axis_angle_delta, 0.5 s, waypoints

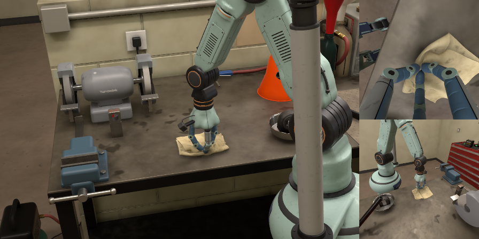R 341 -41 22, -1 0 -100, 72 -69 0, 5, tips 0 -7 146, 10 8 147, -9 7 147. Camera -303 978 786, 51 -71 -48, -82 -56 -5

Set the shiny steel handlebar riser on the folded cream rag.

position: 0.0 0.0 0.0; gripper: 2.6; thumb: 0.0 -3.7 0.2; index: 0.0 -0.2 0.0; middle: -0.1 -0.2 -0.1
